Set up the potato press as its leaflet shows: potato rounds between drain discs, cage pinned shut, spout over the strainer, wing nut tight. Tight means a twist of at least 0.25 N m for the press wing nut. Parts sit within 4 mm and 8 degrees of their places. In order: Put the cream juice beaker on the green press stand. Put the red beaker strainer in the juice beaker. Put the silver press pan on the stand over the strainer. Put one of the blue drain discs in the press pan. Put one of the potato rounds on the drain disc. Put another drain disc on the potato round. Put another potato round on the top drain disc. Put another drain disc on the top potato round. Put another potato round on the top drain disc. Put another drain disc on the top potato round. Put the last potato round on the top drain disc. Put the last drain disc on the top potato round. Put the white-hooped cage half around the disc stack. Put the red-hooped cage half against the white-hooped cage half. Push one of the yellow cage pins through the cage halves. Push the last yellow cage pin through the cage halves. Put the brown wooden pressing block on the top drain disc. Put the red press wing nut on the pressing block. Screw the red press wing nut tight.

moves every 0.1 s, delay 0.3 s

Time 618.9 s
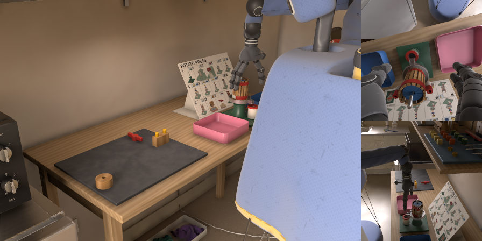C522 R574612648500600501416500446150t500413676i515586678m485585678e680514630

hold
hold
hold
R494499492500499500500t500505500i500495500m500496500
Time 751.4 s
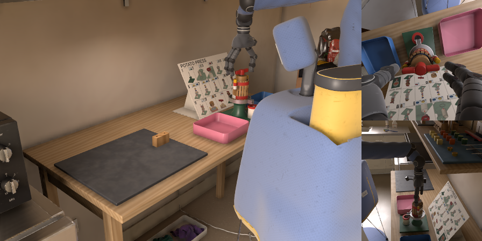C522 R569600669501600500419500441110t500433676i515565678m485566678e671502621

R499498498500455500500e500501501
R499497498500455500500e501503504
R500499499500455500500
R499499499500458500500e501503505
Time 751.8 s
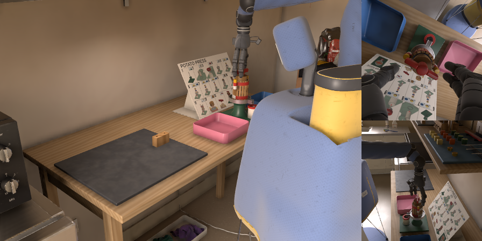C522 R569601669501600500472500404110t500433676i515565678m485566678e670501620

R498499497500462500500e505513517
R499499498500470500500e505513518
R500500499500477500500
R500498498501484500500
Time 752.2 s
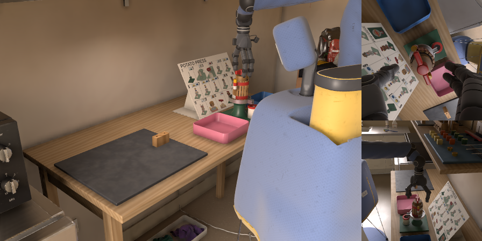C522 R569600669500600500534500406110t500433676i515565678m485566678e670501620

R500498497501489500500
R500498498500494500500
hold
hold
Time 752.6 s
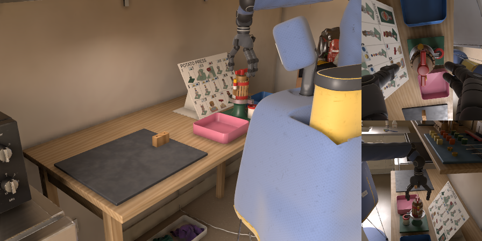C522 R569600669500600500561500421110t500433676i515565678m485566678e672504624

hold
Rt500503500i500497500m500497500
R500499499t500505500i500495500m500495500
R501499500i500495500m500495500
Ri500495500m500495500
R500499500t500502500i500495500m500495500
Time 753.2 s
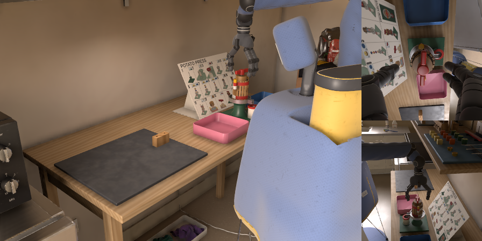C522 R569600669500600500564500423110t500433676i515565678m485565678e672503623

Rt500502500i500495500m500495500
Rt500503500i500495500m500495500
Rt500503500i500495500m500495500
Rt500504500i500495500m500495500
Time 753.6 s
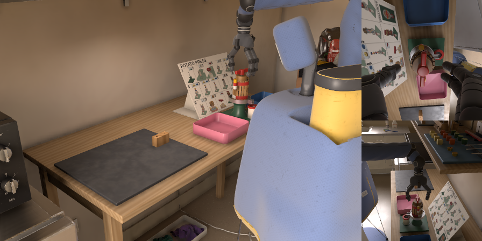C522 R569601669500600500564500423099t500438676i515559678m485559678e672504624

Rt500504500i500495500m500495500
Ri500495500m500495500
Rt500504500i500495500m500495500
Rt500505500i500495500m500495500
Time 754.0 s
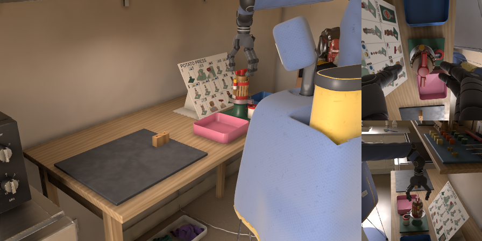C522 R569601669500600500564500423090t500441676i515553678m485554678e672504624

Rt500505500i500495500m500495500
Rt500505500i500495500m500495500
Rt500505500i500495500m500495500
Rt500505500i500495500m500495500
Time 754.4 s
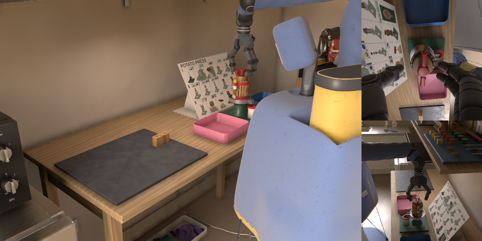C522 R569601669500600500564500423080t500446676i515548678m485548678e672504624

Rt500505500i500495500m500495500
Rt500505500i500495500m500495500
Rt500505500i500495500m500495500
Rt500505500i500495500m500495500
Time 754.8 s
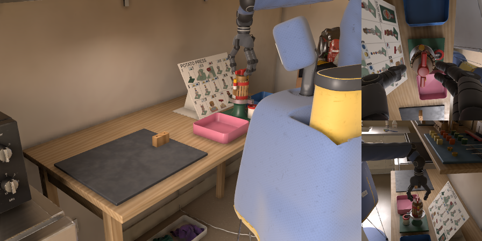C522 R569601669500600500564500423069t500452676i515542678m485543678e672504624

Rt500505500i500495500m500495500
Rt500505500i500495500m500495500
Rt500505500i500495500m500495500
Rt500505500i500495500m500495500
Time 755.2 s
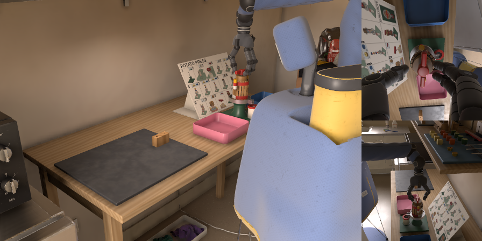C522 R569601669500600500564500423057t500458676i515537678m485537678e672504624

Rt500505500i500495500m500495500
Rt500505500i500495500m500495500
Rt500505500i500495500m500495500
Rt500505500i500495500m500495500
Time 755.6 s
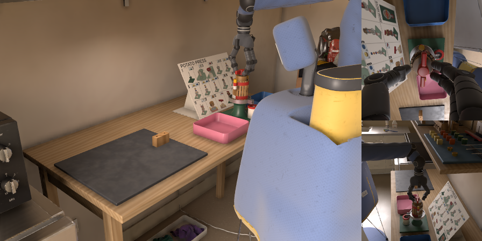C522 R569601669500600500564500423046t500463676i515531678m485531678e672504624

Rt500504500i500495500m500495500
Rt500504500i500495500m500495500
Rt500504500i500495500m500495500
Rt500504500i500495500m500495500
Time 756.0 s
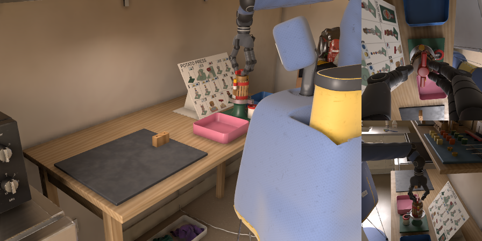C522 R569601669500600500564500423034t500469676i515525678m485526678e672504624

Rt500504500i500500499m500495500
Rt500504500i500501500m500500499
Rt500504501m500501500
Rt500504500
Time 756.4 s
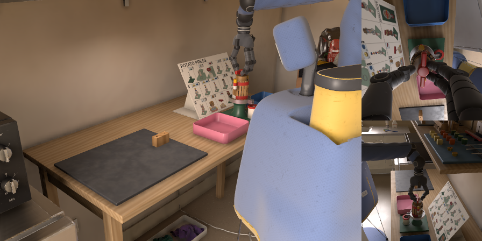C522 R569601669500600500564500423024t500474676i515521678m485521678e672504624

Rt500505500
Rt500502499i500498499m500498499
Rt500504498i500495498m500495498
Rt500508497i500492498m500492498
Rt500510497i500492498m500492498
Rt500509497m500493498
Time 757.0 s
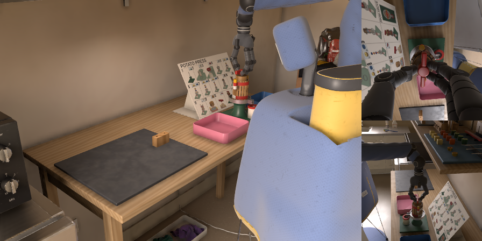C522 R569601669500600500564500423019t500479676i515521678m485520678e672504624

Rt500510497m500493498
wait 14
R500499498500504500500
R500499497500508500500
R500499498500513500500
R500499498500517499500
R500499498500520499500
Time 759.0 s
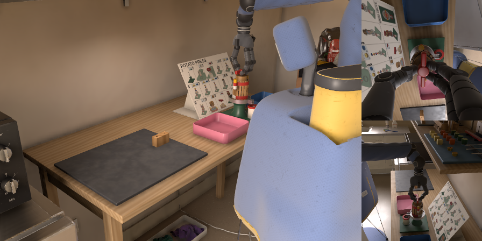C522 R569601669500600500561500421017t500480677i515520678m485519678e672504624

R499499498500520500500e501504504
R500498498500519500500
R500498498500520500500
R499499498500520500500
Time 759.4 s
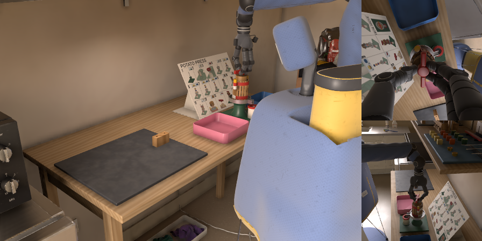C522 R569601669500600500540500408017t500480677i515520678m485519678e672505626

R499499498500520500500
R499499497500519500500
R499499497500520500500
R500499498500520500500e501503504
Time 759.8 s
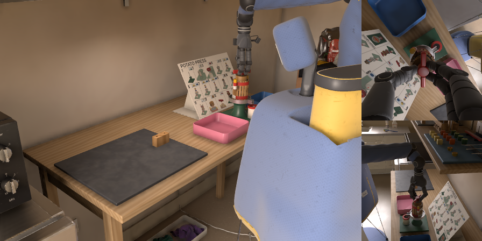C522 R570601669500600500513500401017t500480677i515519678m485519678e673507627

R500499498500520500500
R499499498500520500500
R499499498500519500500
R499499498500519500500
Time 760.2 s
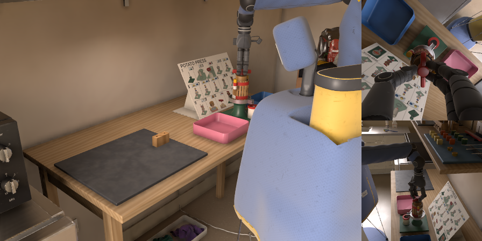C522 R570601669500600500484500401017t500480677i515519678m485519678e674508629

R499499498500520500500
R499499498500520500500e501500500
R499500498500520500500e499493491
R499499498500519500500e499494493
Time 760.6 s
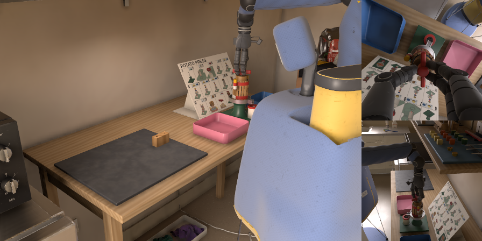C522 R570601669500600500458500409017t500480677i515519678m485519678e675510631

R499499498500520500500e501500500
R499500498500520500500
R499500498500519500500
R499500498500519500500
